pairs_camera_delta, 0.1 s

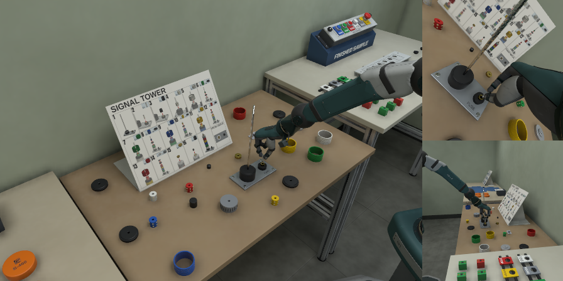R 183 50 1190, 0 80 61, -74 -41 54, 0, tips 15 37 124, 16 56 125, 6 44 68. Base. Camera 827, 1 -80 -61

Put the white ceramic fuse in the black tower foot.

position x=+0 y=+4 z=+3 thumb thumb_x=+0 thumb_y=+2 thumb_z=+0 index index_x=+0 index_y=-2 index_z=-1 middle middle_x=+0 middle_y=+0 middle_z=+0
